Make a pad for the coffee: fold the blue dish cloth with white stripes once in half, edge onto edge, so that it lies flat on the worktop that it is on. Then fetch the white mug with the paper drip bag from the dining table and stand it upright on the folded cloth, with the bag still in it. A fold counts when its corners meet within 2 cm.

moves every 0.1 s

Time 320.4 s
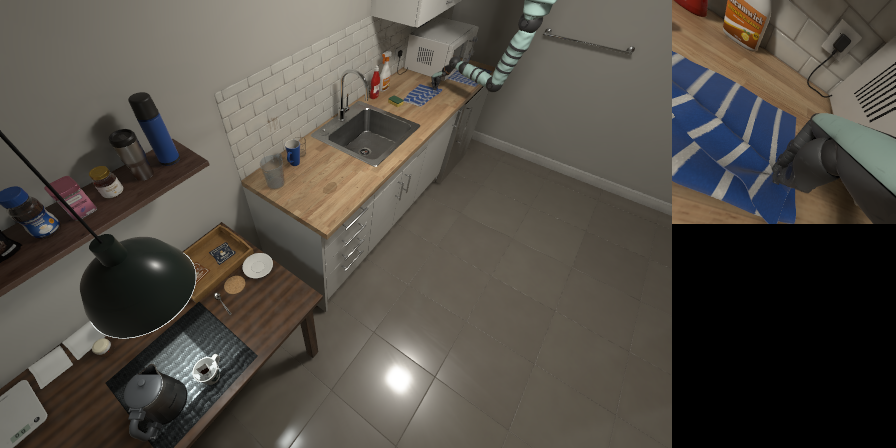C551 R680811824504600495435507576000t515539626i520547624m505551627r489547622l472548609e747762742

R499500501
R499500501
hold
R500500501
hold
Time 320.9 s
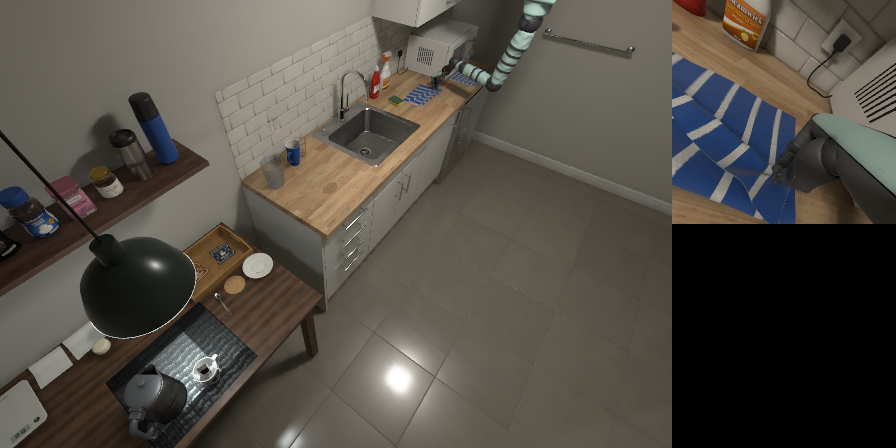C551 R680811824504600495435507576000t515539626i520547624m505551627r489547622l472548609e746762742

R499500501
hold
R499499500
R499493499
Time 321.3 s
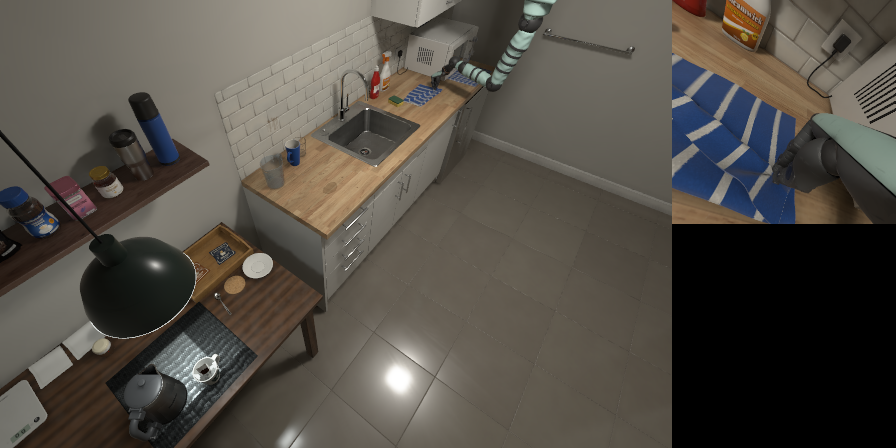C551 R679811824505600495435507576000t514539626i520547624m505550627r489547622l472548609e746762742

R498485499501499501500
R496479499501498502500
R496476498501498501500
R495474499502498501500
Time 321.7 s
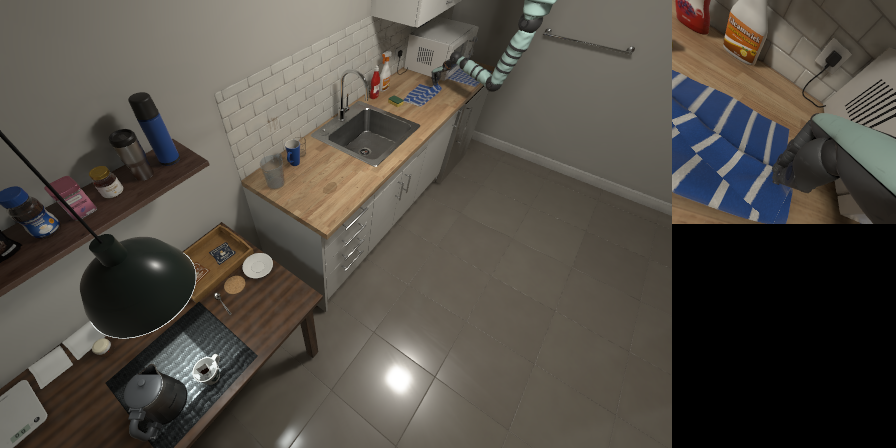C551 R678801824503600497433504574000t514539626i520547625m505550627r489547622l472548609e746762743

R494475498502498502500
R496479499501498502500
R497484499501498501500
R498491500
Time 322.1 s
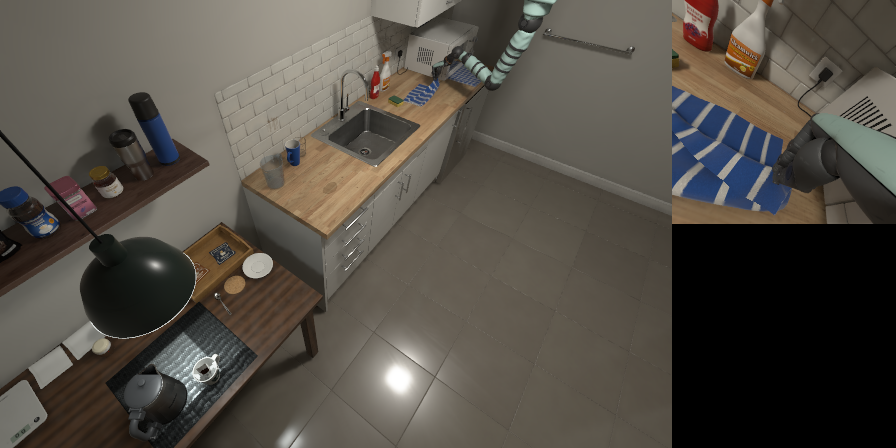C551 R676793824501600500431501573000t514539626i520547625m505550627r489547622l472548609e746762745

hold
hold
hold
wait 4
R499500499
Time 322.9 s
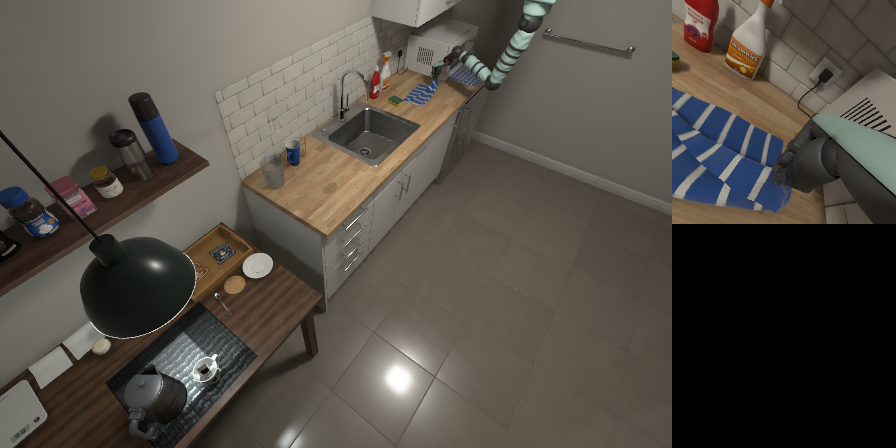C551 R676792823501600500431501572000t514539626i520547625m505550627r489547622l472548609e745762745

hold
R500500500
hold
R498497500
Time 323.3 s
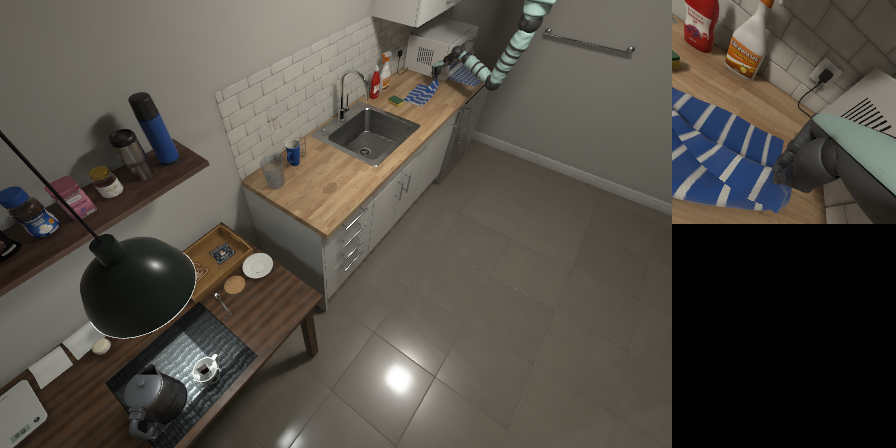C551 R675792823501600499431501572000t514539626i520547625m505550627r489547622l472548609e745762745

R494490498500499500500
R492485498500498500500
R492485498500498500500
R494489498500498500500
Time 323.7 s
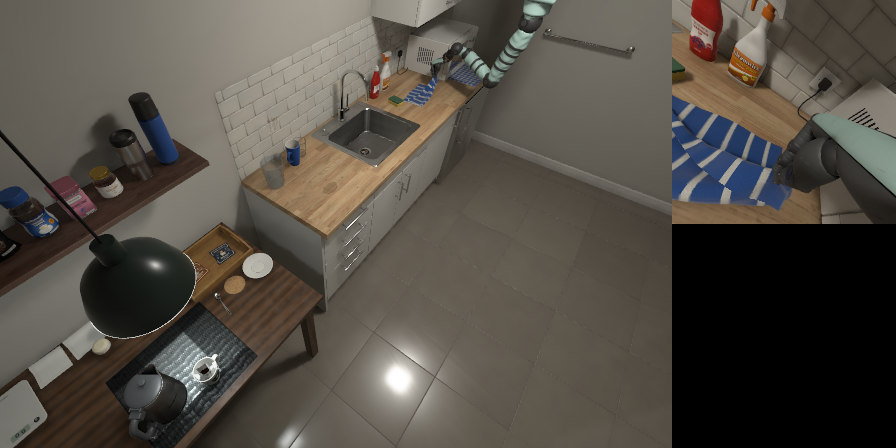C551 R672786822501600500429501571000t514539626i520547625m505550627r489547622l472548609e743760749

hold
hold
R499501500499500500500
hold
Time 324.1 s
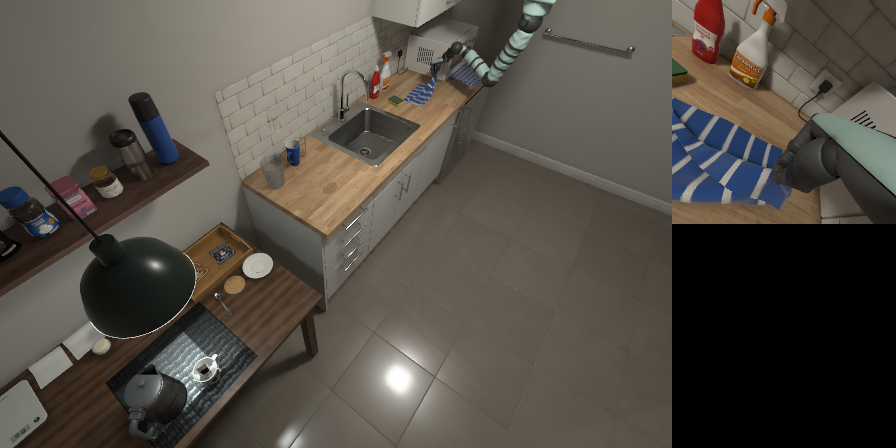C551 R672785822501600499429501570000t514539626i520547625m505550627r489547622l472548609e742760752

hold
hold
hold
hold
R496504504501499501500
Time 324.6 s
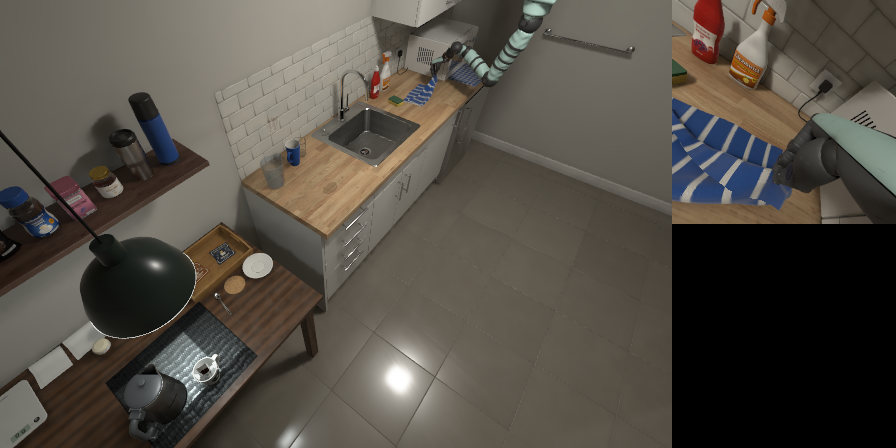C551 R672786823501600500429501570000t514539626i520547625m505550627r489547622l472548609e742760752

R492509509
R491514511501499501500
R492517513501498501500
R495521512
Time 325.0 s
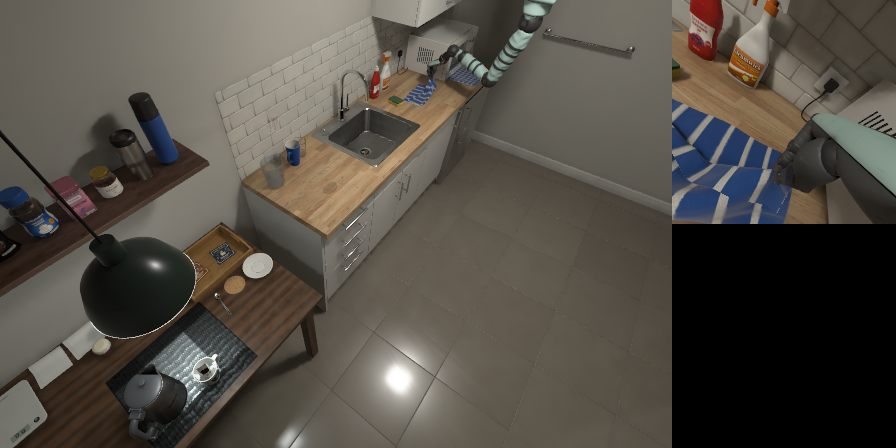C551 R668793828499600500427499568000t514539626i520547625m505550627r489547622l472548609e741760751

R498522511501499501500
R499522508502499501500
R500520507502499501500
R500516505501499501500
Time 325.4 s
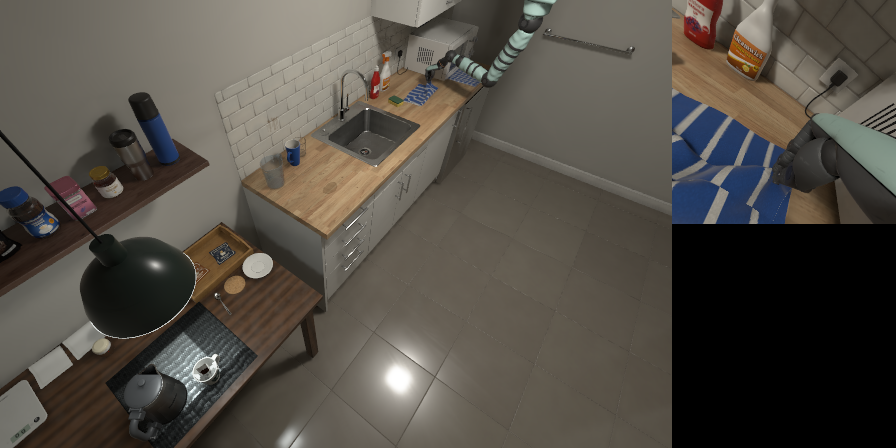C551 R667802831498600502426497567000t514539626i520547625m505550627r489547622l472548609e741760751

R501513505501499501500
R500508503
hold
hold
hold
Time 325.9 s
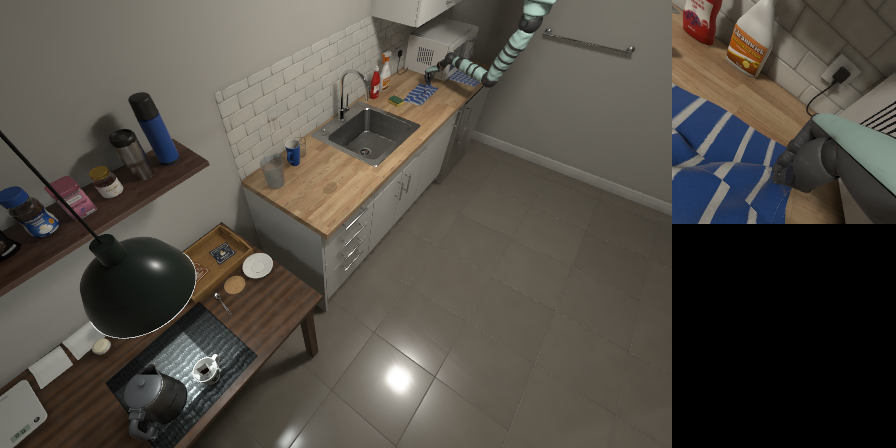C551 R667805832497600503425496566000t514539626i520547625m505550627r489547622l472548609e741760751

R501506501t502515495i500495498m500495497
R502512504t503525491i499490496m500492496
R503513505501500501500t505534483i499484492m500489494
R503511504
